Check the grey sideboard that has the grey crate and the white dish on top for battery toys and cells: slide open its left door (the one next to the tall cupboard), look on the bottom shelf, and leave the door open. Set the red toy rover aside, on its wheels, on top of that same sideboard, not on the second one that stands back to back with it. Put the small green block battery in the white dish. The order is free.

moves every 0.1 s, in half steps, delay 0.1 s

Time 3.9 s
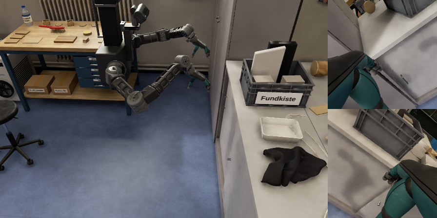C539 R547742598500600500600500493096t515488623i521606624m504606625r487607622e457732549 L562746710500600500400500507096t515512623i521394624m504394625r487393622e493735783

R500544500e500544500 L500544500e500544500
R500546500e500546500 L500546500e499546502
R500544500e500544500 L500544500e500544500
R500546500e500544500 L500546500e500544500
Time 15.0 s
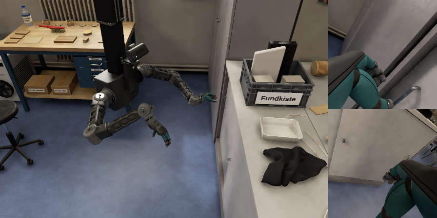C539 R488795540500600500583500444096t515488623i521606624m504606625r487607622e386786542 L601844705594534493492500400038t515480624i521427625m504427625r488426622e513825761

L498498517500496500500 B500500494
L498500512 B500500495
L500500509 B500500496
hold
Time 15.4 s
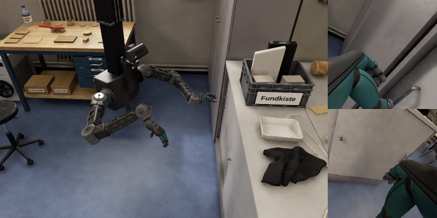C539 R485795538500600500582500442096t515488623i521606624m504606625r487607622e383786543 L601844705594534493493500400038t515480624i521427625m504427625r488426622e513825761

hold
hold
Le496508498
Le485528494
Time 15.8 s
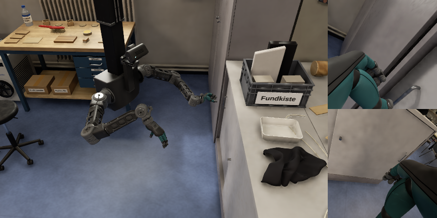C539 R485795538500600500582500442096t515488623i521606624m504606625r487607622e383786543 L601844705594534493492500400038t515480624i521427625m504427625r488426622e513825761

L499502497e473546487
Le467556482
Le464558478
Le462558474
